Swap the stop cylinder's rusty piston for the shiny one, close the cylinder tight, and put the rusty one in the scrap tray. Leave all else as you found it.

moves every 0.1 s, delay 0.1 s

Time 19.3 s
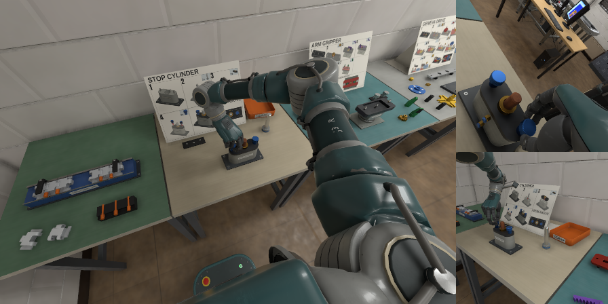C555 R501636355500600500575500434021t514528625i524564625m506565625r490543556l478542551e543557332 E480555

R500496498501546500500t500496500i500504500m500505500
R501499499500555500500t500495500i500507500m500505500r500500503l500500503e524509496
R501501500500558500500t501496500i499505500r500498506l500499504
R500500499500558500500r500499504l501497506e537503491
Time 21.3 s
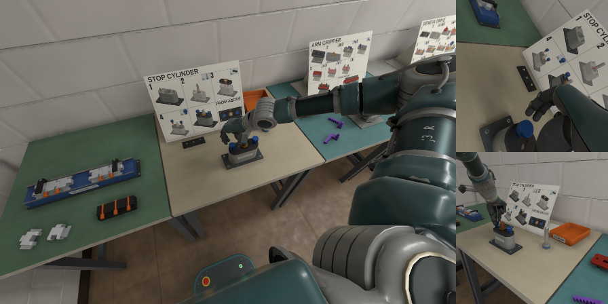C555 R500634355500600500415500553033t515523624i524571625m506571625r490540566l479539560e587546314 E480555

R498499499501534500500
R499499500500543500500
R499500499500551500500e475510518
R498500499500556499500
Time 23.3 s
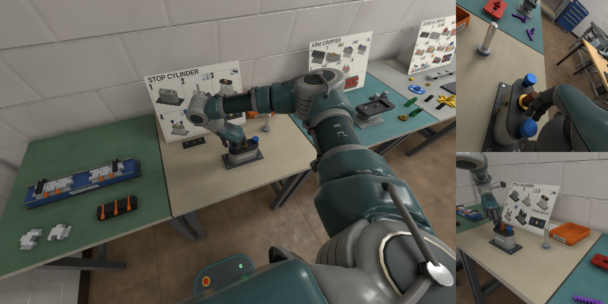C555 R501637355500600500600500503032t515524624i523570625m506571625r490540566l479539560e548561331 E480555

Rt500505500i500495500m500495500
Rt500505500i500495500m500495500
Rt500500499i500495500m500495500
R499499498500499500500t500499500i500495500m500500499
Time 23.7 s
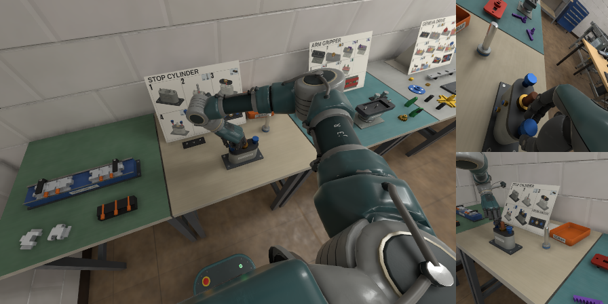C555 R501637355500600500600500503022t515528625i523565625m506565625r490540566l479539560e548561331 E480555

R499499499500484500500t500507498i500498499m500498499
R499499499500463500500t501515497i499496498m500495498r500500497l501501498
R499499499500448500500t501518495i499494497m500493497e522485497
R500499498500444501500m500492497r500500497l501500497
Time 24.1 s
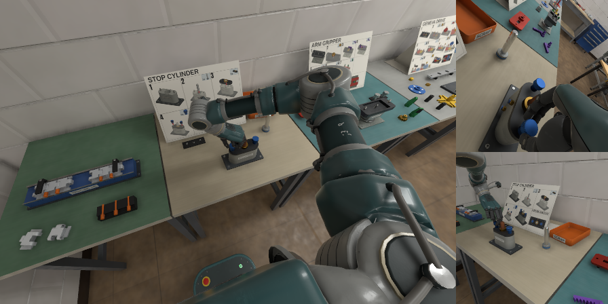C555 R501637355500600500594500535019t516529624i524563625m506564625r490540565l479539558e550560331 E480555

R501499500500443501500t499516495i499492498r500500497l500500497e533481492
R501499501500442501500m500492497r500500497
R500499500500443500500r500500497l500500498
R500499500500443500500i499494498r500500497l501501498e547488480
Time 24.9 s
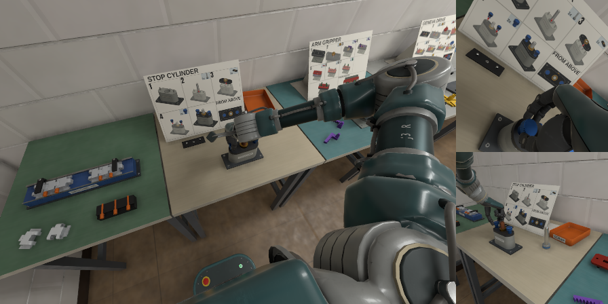C555 R500636355501600499463501593018t517529624i524562625m506563625r491540558l479541553e580550320 E480555

R501500501500456501500r499501499l500501498
R500500501500469501500e495475501
R500500501500479501500
R500500501500484501500r500502499e486478506
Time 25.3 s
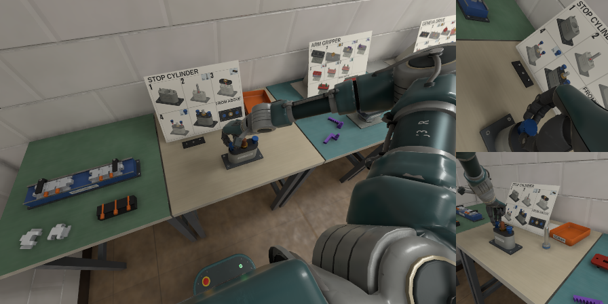C555 R500636355500600500420501560018t517530624i524562625m506563625r490541557l478542551e584543317 E480555

R500500501500485500500e488483505
R500500501500485500500e494494503
R500500502500485500500
R500500501500484500500
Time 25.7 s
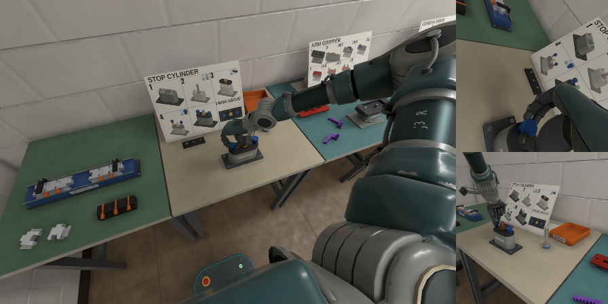C555 R501637355500600500409500541018t517530624i524562625m506563625r490543556l478542551e580537319 E480555

R499500501500479500500t497517495e518539493
R500500501500473500500e517546493
R500500501499470501500
R500500501499465501500e495533503
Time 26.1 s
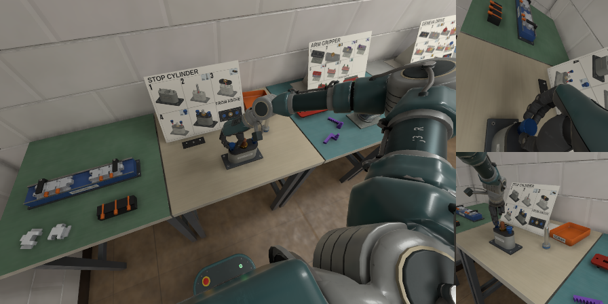C555 R500637355501600500401501516018t517530624i524562625m506563625r490543556l478542551e584549317 E480555

R499500501499456501500
R499500501500449501500
R499500501499445501500e459512523
R498500500499443500500t496515495i498492498m500492497
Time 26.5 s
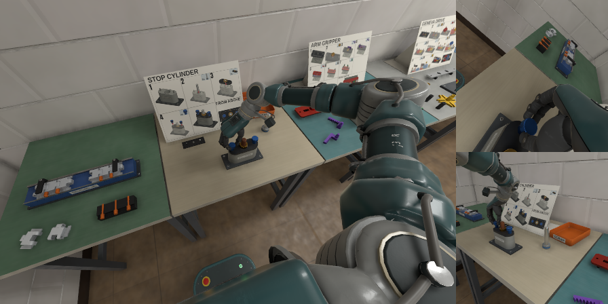C555 R501637355500600501413500450018t516531624i524563625m506564625r490543556l478542551e579559320 E480555

R498500500499443500500
R498500499500443500500e450502519
R498500499500443500500
R497499499500443500500e455494512
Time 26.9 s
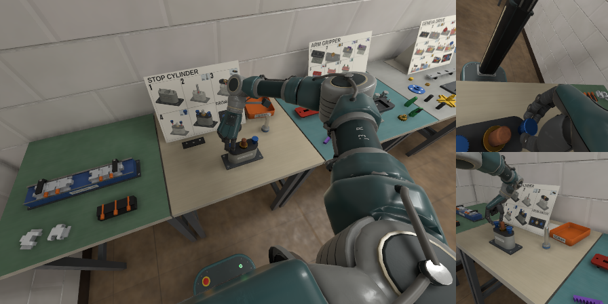C555 R501637355499600501475500403018t515530624i524563625m507565625r490543556l478542551e561561328 E480555

R497500499499443499500
R497500498500443499500e467493506
R498499498500443500500
R498499498500451500500e483491503
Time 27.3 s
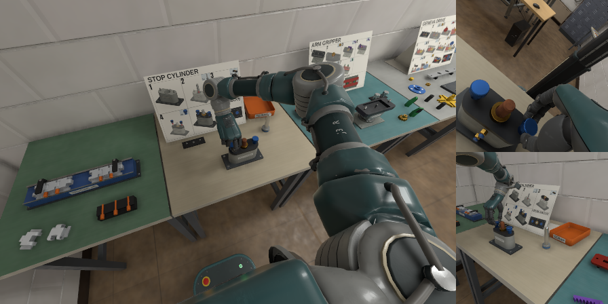C555 R501636355499600500552501414018t514530624i524563625m507565625r490543556l478542551e546558331 E480555

R498500498500471499500t500516495
hold
hold
R498498497500503500500t500513496i499494498m499492497
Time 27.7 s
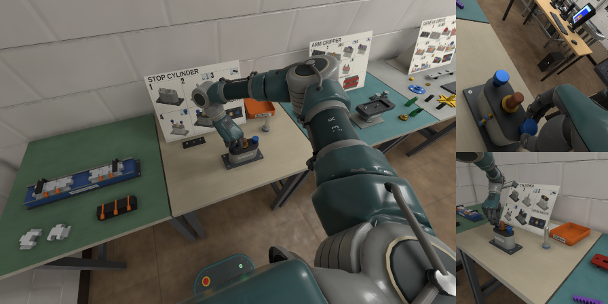C555 R501636356500600500578500438018t514530624i524563625m507565625r490543556l478542551e542556332 E480555

R498497497500507500500t500506499i500497499m500497499
R498494497500513500500t500499500i500501500m500501500
R498492497500520500500t500499500
R498494498500535500500t500498500i499502500m500502500e507503499
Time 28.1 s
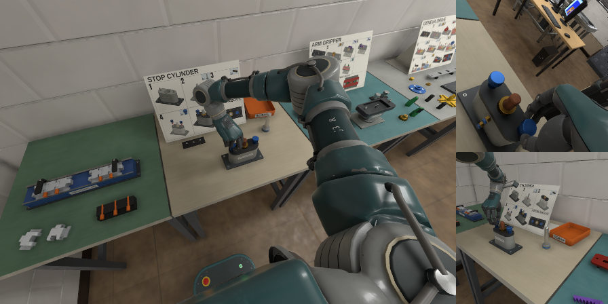C555 R501635355500600500570500429021t514529624i524564625m507566626r490543556l478542551e543556332 E480555

R499498499500549500500t500498500i499502500m500503500e514505498
R500500500500556500500t500496500i500504500m500505500
R501500499500557500500t500495500i500506500r500499502l500499501
R501499499500558500500t501496500r500498506l500498505e540504490
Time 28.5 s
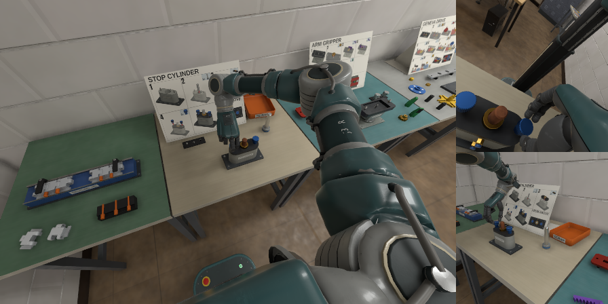C555 R501634355500600500511500401028t514526624i523568626m507569625r490543556l478542551e549558331 E480555

R500499498500558500500i500502500r500498505l500499504
R499498499501558500500r500497505l501499506
R500499499501558500500r500498503e547497481
R500499499501558500500r500499503l501499504
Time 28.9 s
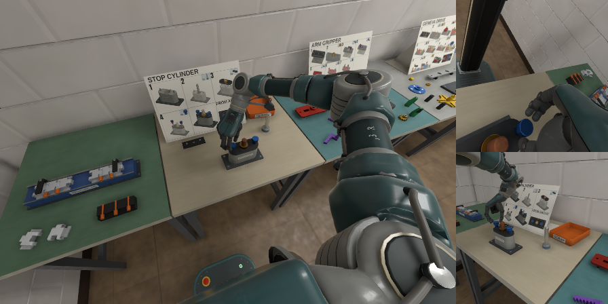C555 R500634355501600500436501423033t515523624i524571626m507571625r490540562l479540556e566559326 E480555

R500499498501556501500l500500502e543490476
R499499498501551501500
R500499498501545500500r500501501l500500501
R499500499501540500500r500501501
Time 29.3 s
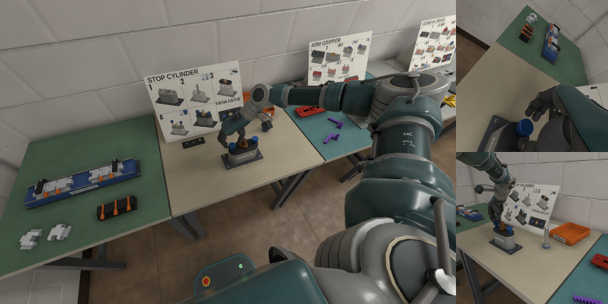C555 R500635355501600500401501488033t515523624i524571626m507571625r490539565l479539559e582555318 E480555

R498499499501533501500r500501501
R498499498501528501500e498474500
R499499497500525500500e497476501
R499499498500524500500e502491498
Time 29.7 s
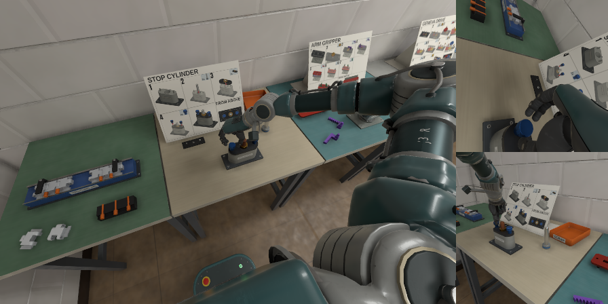C555 R500634356500600500405500532033t515523624i524571626m507571625r490540566l479539560e586548315 E480555

R500500497500525500500e507513495
R500500498500529499500
R500499499500532499500
R499499500501535500500
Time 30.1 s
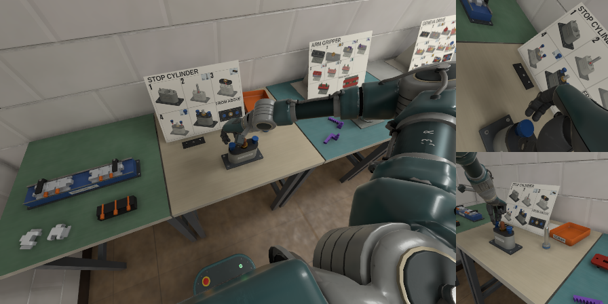C555 R500634355500600499420501560033t515523624i524571626m507571625r490540566l479539560e588548314 E480555

R499499500501541500500
R499499499501549500500e485521511
R498499499501555500500
R498500499501557500500e461515524
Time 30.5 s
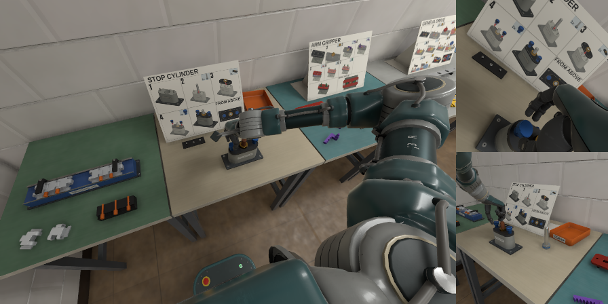C555 R500634355500600499473500596033t515523624i524571626m507571625r490540566l479539560e585556316 E480555

R498500499500558499500
R499499498500558499500
R499500497499558499500e454515518
R500500498499558499500
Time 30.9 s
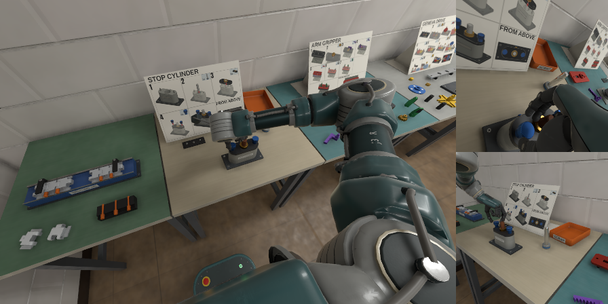C555 R501634355499600501551500586033t515523624i524571626m507571625r490540566l479539560e570562325 E480555

R499500498499558498500e459508512
R499501497499557498500e460493512
R500503498499546499500m499503500e468483510
R501505499500532500500m499502500e479488506
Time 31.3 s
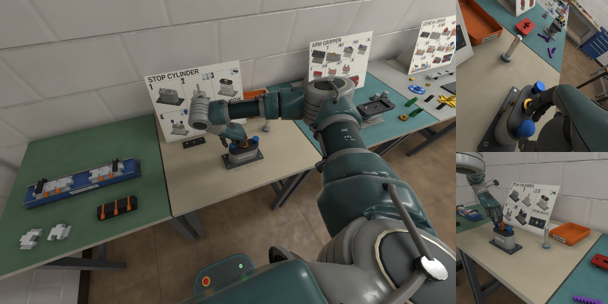C555 R501634355500600500597500524033t515523624i524571626m507570625r490540566l479539560e554565330 E480555

R501505498500517500500
R500503498500507500500
hold
hold
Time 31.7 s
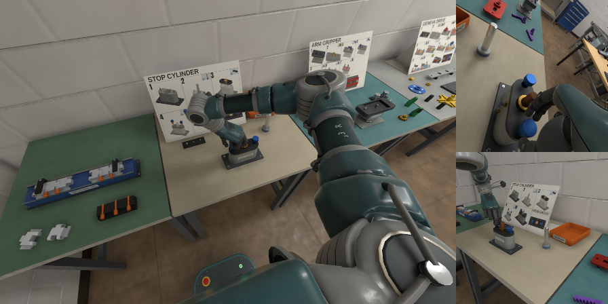C555 R501636355500600500600500503033t515523624i524570626m506572625r490540566l479539560e548562331 E480555

Rt500502500i500498500m500499500
Rt500505500i500494500m500495500
hold
Rt500505500i500494500m500495500
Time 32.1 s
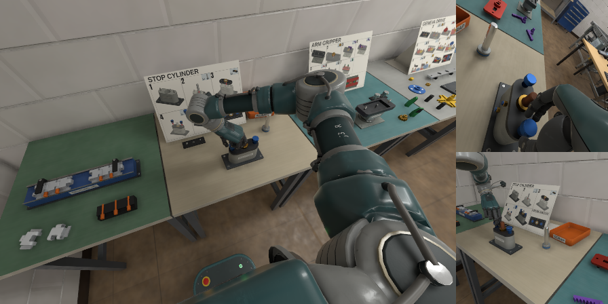C555 R501636355500600500600500503029t515525624i524568626m506570625r490540566l479539560e548562331 E480555

Rt500504500i500494500m500495500
Rt500499500i500494500m500495500
R500499499500499500500t500499500i500499500m500495500
R499499499500482500500t500506498i499496498m500499499
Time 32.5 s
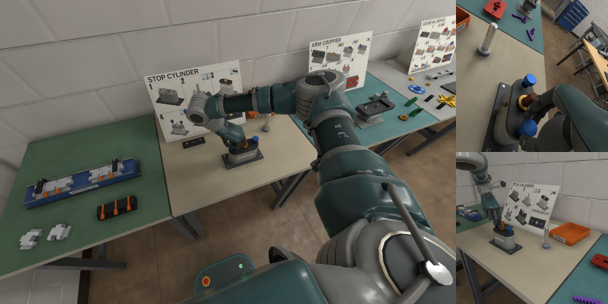C555 R501636355500600500600500503021t515527625i524562626m506564626r490540566l479539560e548562331 E480555

R498499499500461500500t501515496i499494498m500497498r500500498l500500498
R499499499500447500500t501516496i499493498m500496498r500500497l501500497e522482497
R500499499500443500500t501514497m500495498
R500499500500443500500i499492498r500500497l501501497
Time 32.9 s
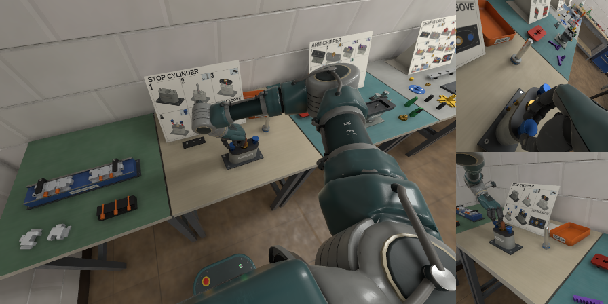C555 R501636355500600500589500546019t515529624i524562626m506563625r490540564l479539558e553558330 E480555

R500499500500443501500t500515495i498491497m500494497r500500497e541486487
R501499500500443501500t501518494l500500498
R501499500500443501500r500500497l500500498e545488479
R501499500500443500500l500500498
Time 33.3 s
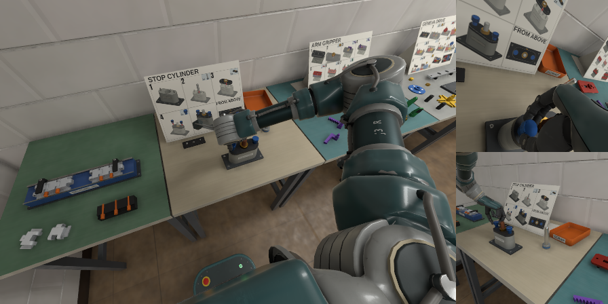C555 R501636355500600499519501598018t516529624i523561625m505563624r490540560l479540555e568552326 E480555

R501499500501444501500t500518495r500501497l500501498e543497474
R501499501501447501500
R501500501500451501500
R501500501500458500500t499517495i499491497r499501499l500501498
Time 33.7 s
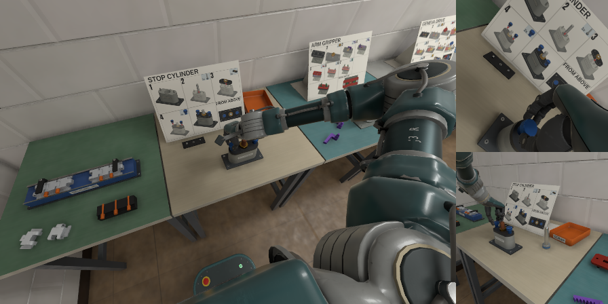C555 R500636355501600500446501584018t517529624i524562626m505563624r490541557l479541553e584550318 E480555

R501499501500470501500e497478500
R500500501500479501500
R500500501500484501500t498517495r500501499
R500500501500485500500e486480506
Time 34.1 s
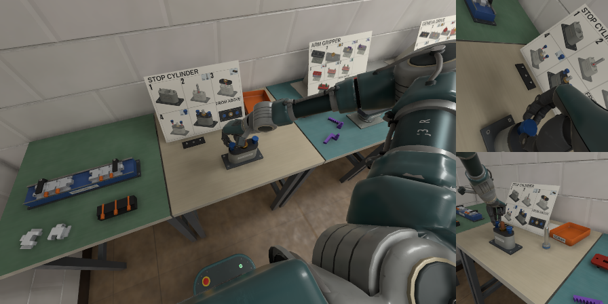C555 R500636355500600500418500558018t516529624i524561625m505563624r490542557l478542551e584542317 E480555

R501500502500485500500e491490504
R500500502500485500500
R500500502500483500500
R500500502500477500500e518541493
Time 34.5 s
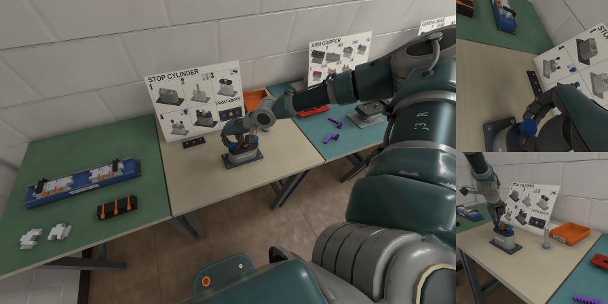C555 R501636355500600500407500536018t516529624i524562625m506563624r490542556l478542551e581538318 E480555

R500500502499472500500e514546495
R500499502499469500500
R500499501499463501500e492531505
R499500501499455501500
